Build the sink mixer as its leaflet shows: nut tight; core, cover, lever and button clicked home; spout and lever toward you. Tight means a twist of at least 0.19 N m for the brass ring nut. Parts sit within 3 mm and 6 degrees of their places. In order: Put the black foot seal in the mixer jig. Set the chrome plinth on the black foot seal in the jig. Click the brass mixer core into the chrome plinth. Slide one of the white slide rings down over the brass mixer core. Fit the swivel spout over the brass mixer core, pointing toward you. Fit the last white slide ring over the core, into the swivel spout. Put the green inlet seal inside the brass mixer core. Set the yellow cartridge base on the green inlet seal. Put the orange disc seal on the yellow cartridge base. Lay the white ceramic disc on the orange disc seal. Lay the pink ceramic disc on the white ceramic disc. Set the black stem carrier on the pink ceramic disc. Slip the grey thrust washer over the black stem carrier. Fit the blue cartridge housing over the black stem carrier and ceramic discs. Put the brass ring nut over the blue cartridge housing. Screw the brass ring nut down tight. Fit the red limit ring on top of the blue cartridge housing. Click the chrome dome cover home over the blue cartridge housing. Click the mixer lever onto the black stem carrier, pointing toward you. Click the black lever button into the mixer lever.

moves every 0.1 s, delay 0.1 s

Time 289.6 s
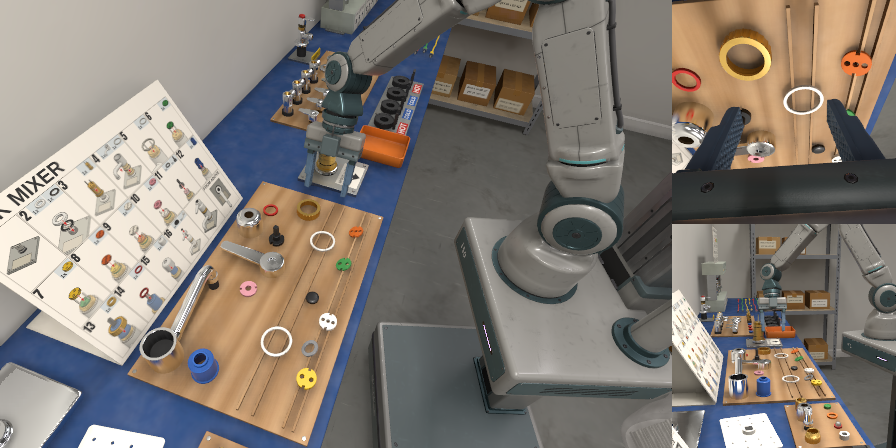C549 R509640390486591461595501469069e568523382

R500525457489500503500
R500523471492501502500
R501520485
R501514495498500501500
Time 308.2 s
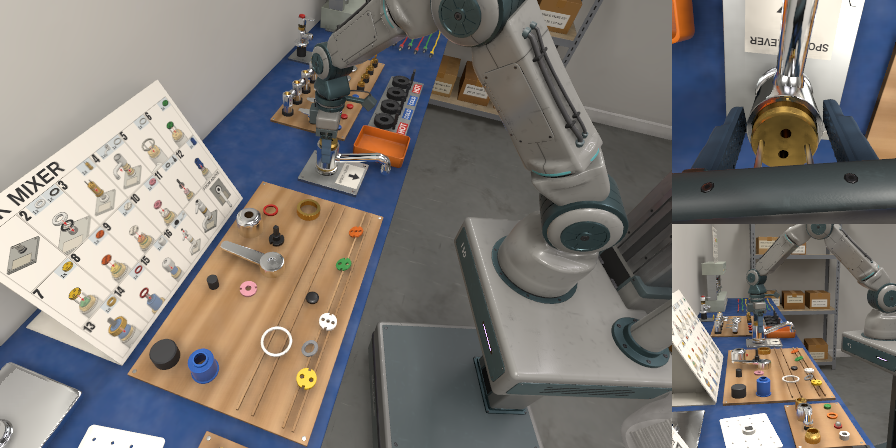C549 R507648436500600501488501401063e549536381

R500497500
R500490500
R501478500
R501464499
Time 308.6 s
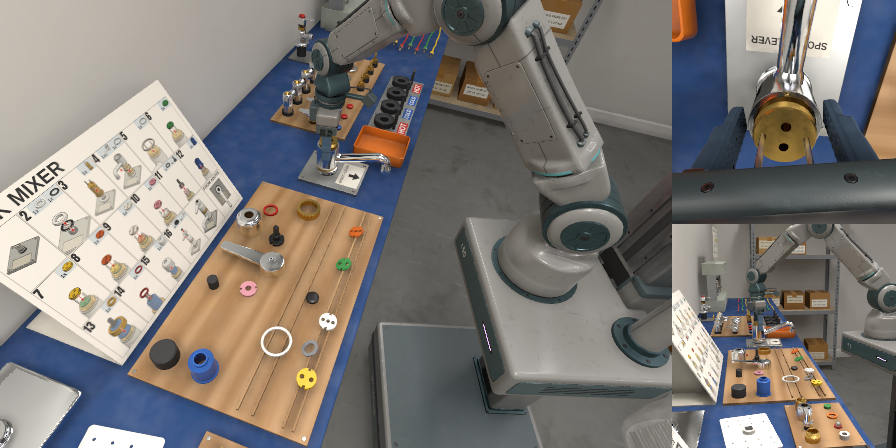C549 R507645436501600501488501401063e549536381

R500456495500499500500
R499456486500497500500
R497465474500495500506
R494481459500491500500
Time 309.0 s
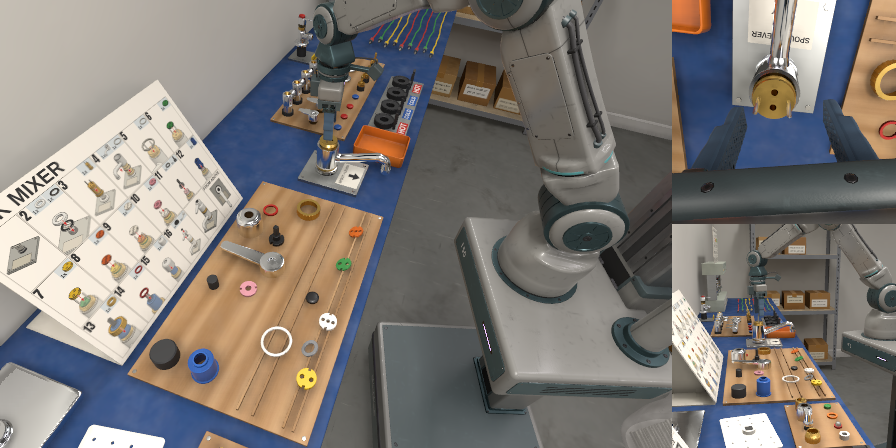C549 R506627432500600501491501400063e556529376

R492494449500488500500
R492500446500486500500
R492502446499486500500
R492504447499486500500
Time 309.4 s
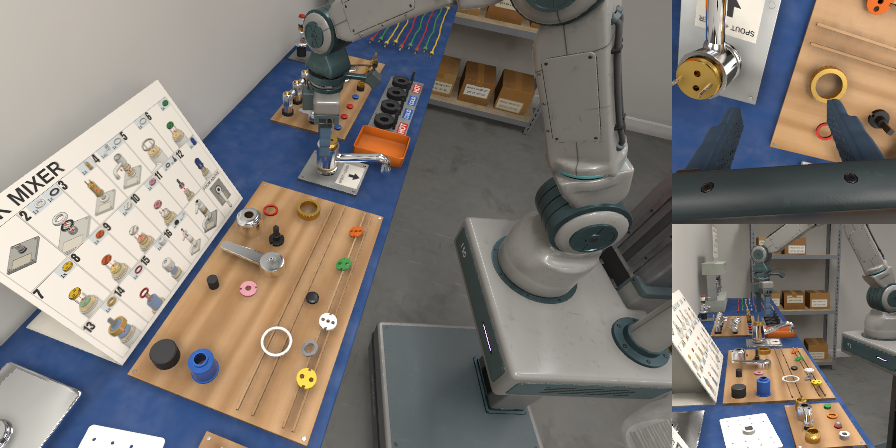C549 R503624410499600501509502400069e563523366

R492506446500487500500
R493508446500487500500
R493509445500486500500
R493509446500486501500
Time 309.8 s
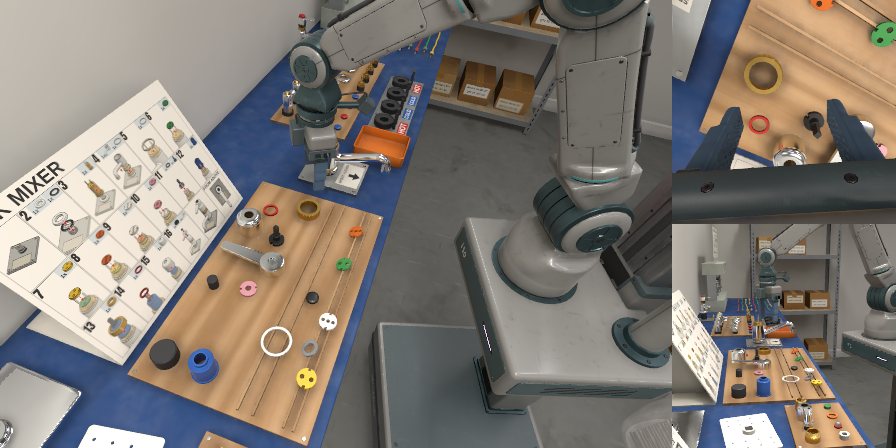C549 R500627387499600501529501404069e566521358

R493509446499487501500
R493510447499487500500
R494512447500487500500
R493513448500487500500
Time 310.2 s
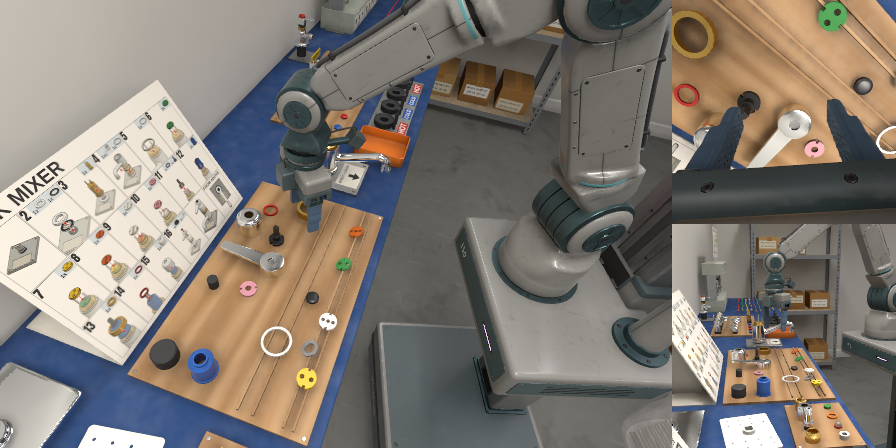C549 R497631364498600501548501412069e566521351

R493513448499487500500e492506487
R492515449499486500500
R491516450500486501500
R493518449500487501500
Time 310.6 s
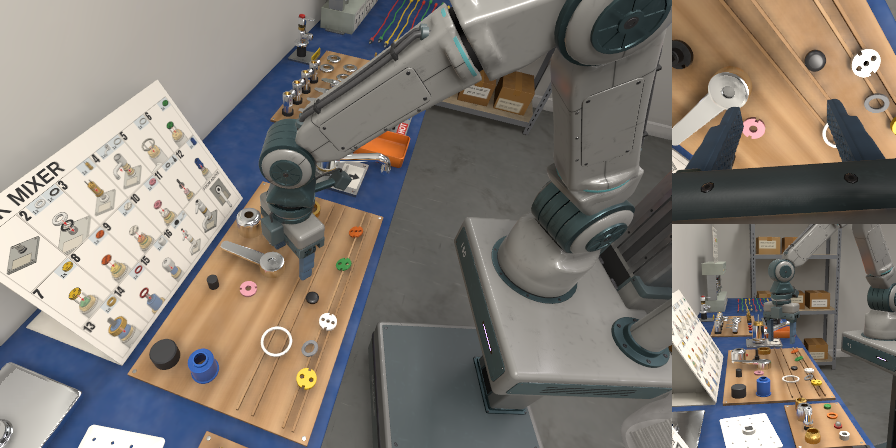C549 R494637342498600500564501424069e562523344

R494520450499488501500
R493522455499488500500
R494523464499490500500
R496521478
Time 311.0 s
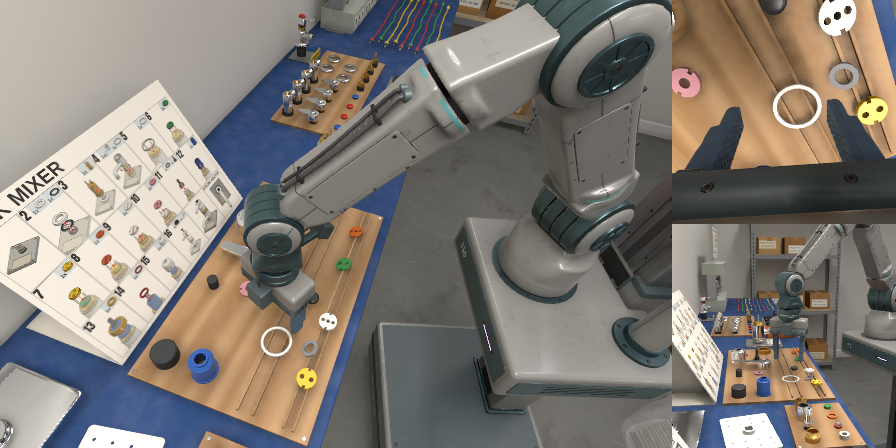C549 R491647322498600500577501437069e556529335

R499517489500498501500
R500512497
R500508500
hold
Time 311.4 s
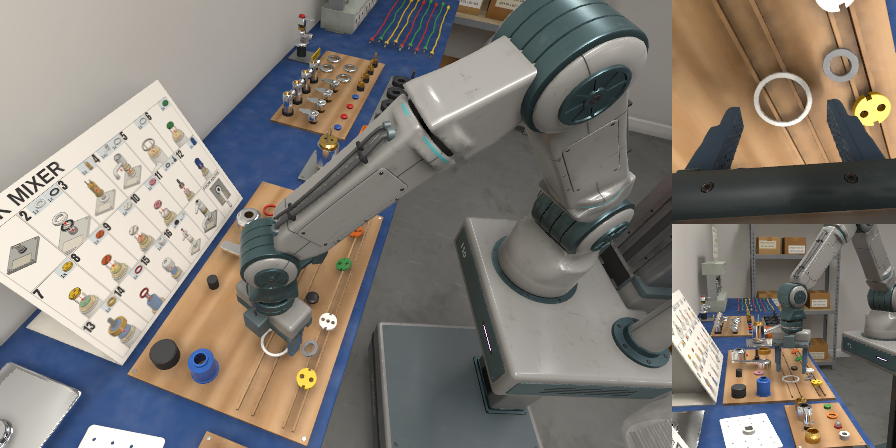C549 R490653317497600500579502439069e552534331

R500501501
hold
hold
R500505500
R501510500
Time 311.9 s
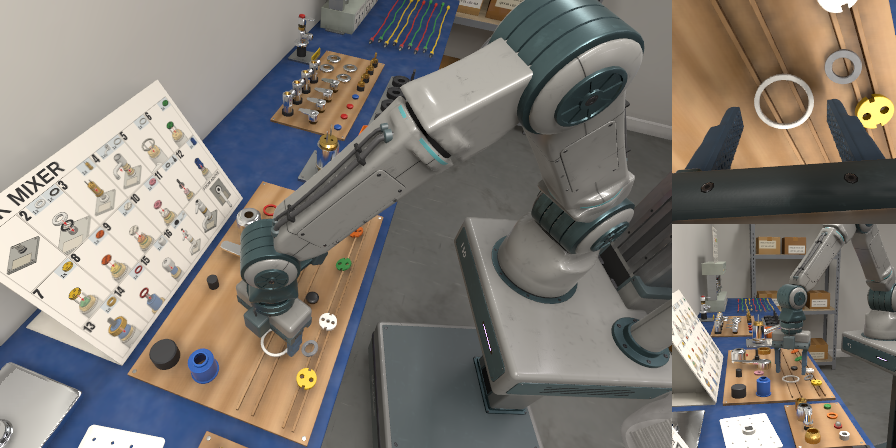C549 R490654317497600499579502439069e552534331

R500511500
R500509500
R500506500
R501505500
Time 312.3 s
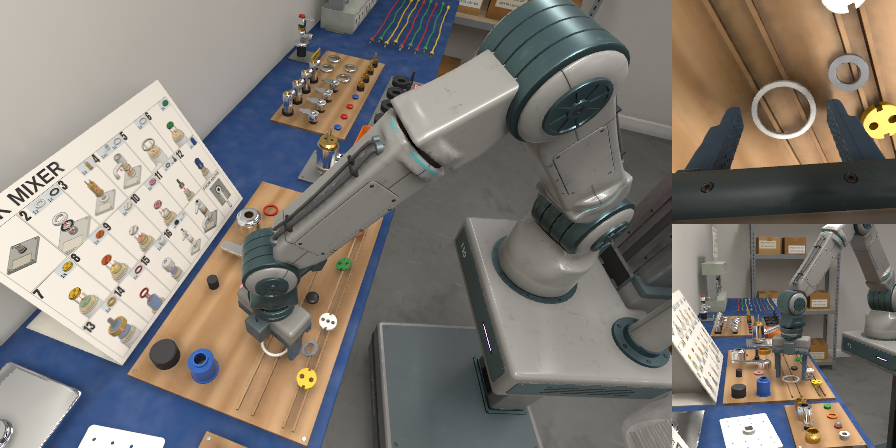C549 R490658317497600499579502439069e550536330

hold
hold
hold
R500499500499501500480
hold
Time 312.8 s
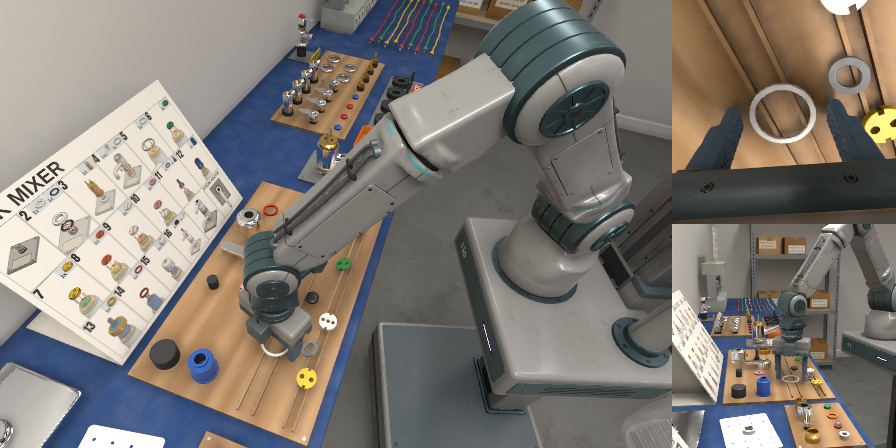C549 R490659317497600499579502439069e550537330

R500500500500500500500
hold
R500496500
R500487502500500500495
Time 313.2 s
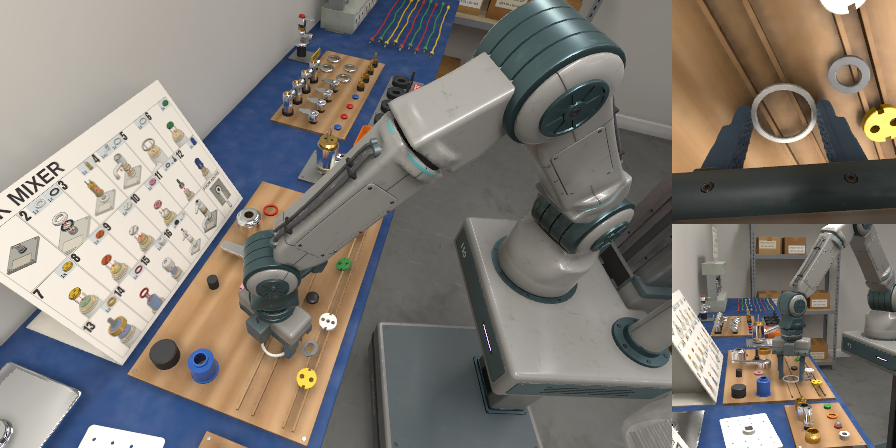C549 R490659317497600499579502439052e550537330

R501478510
R503473523
R504471537
R506473546500500499500
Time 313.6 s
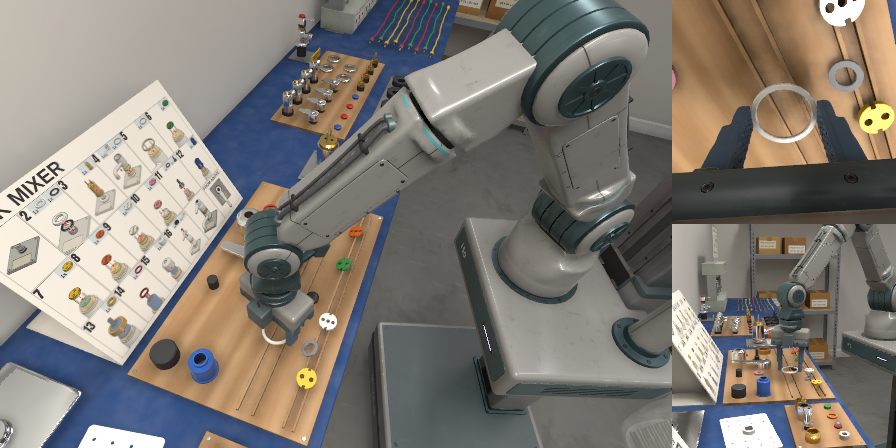C549 R491651322497600499579502439052e554532334

R506476549
R507479551
R507481552
R509482552
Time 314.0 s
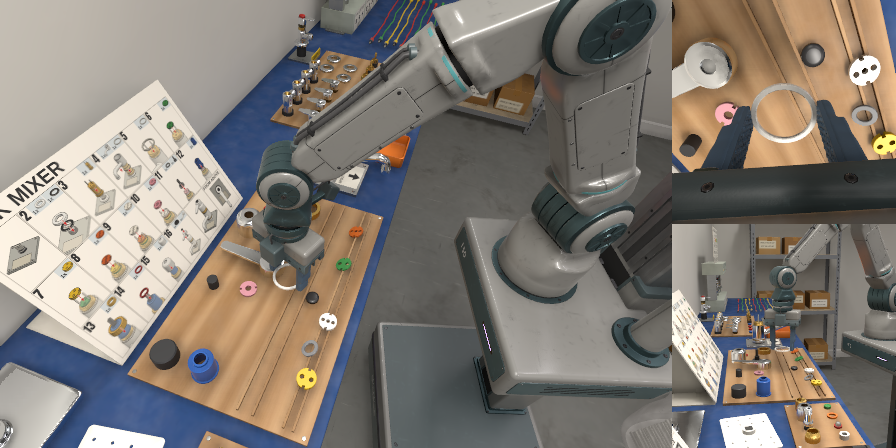C549 R494640342497600499579501439052e560525344

R508483552
R507485553
R507486554e508495523
R507487554
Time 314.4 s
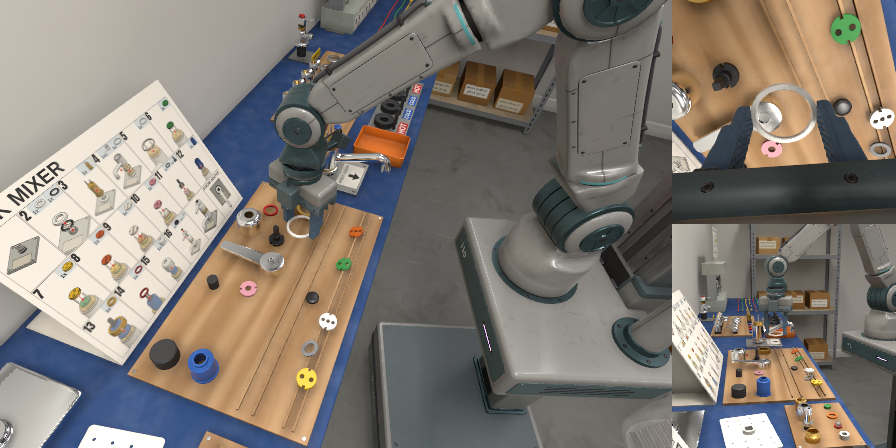C549 R498633365498600499579501439052e565521353

R507487554
R507488554
R507490554
R507491555
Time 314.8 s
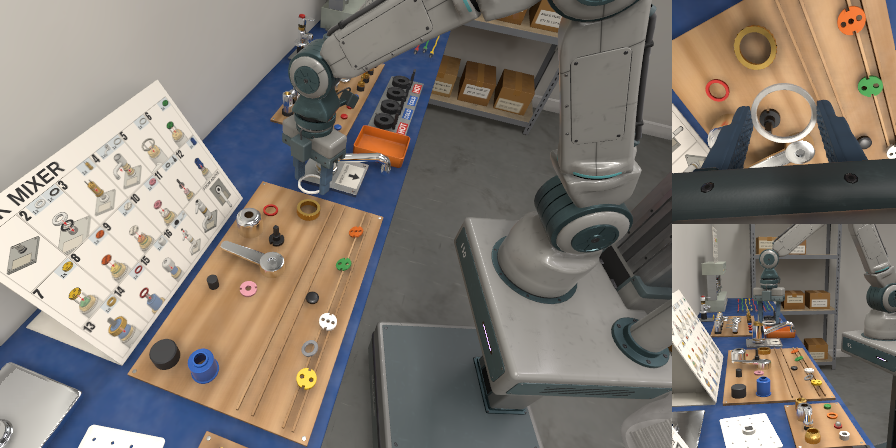C549 R501628388498600499579501439052e568520362

R508493555
R508494555
R507495555
R507497555
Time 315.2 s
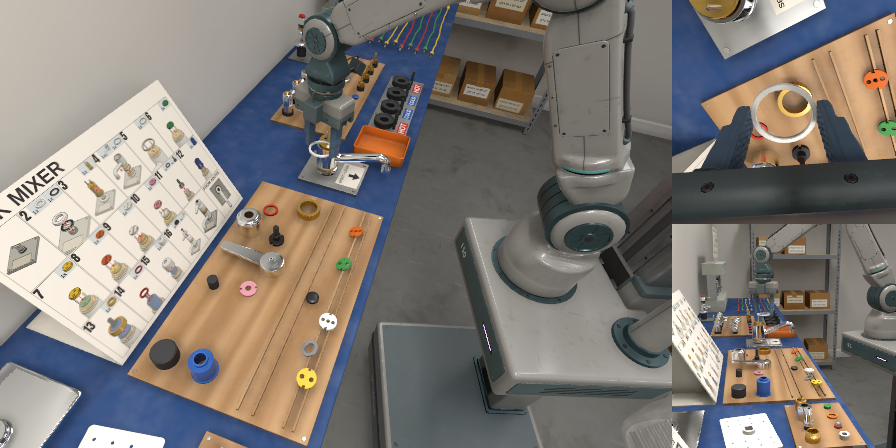C549 R505624412498600499579501439052e567521371

R507505550
R506516541
R504524527
R502524512
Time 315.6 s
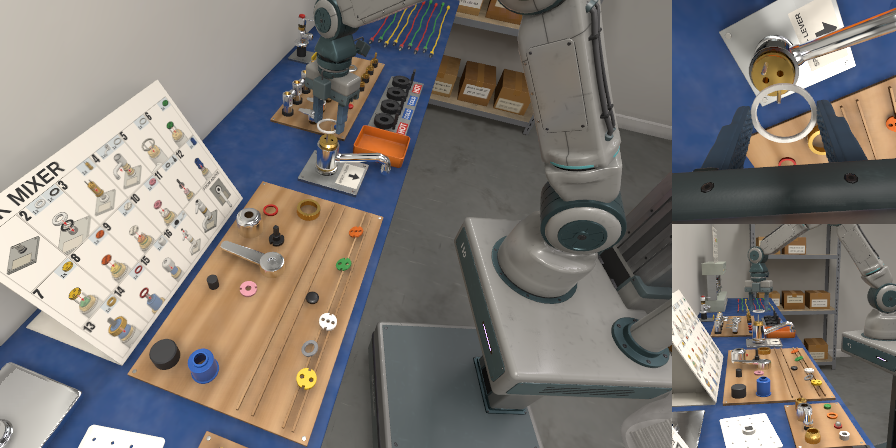C549 R509627433498600498579501439052e562526381

R501519502
R500513499
R500507499
hold
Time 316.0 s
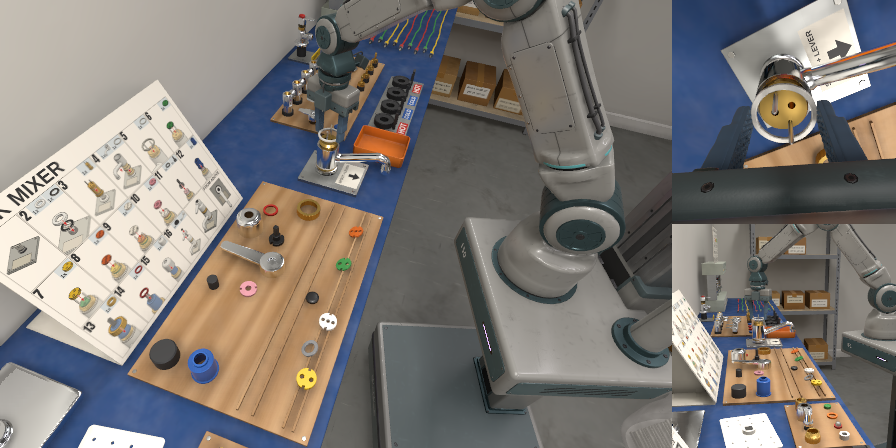C549 R509635436498600499579501439052e559529384

hold
R500500500
hold
R500501500500500501500
R500503500
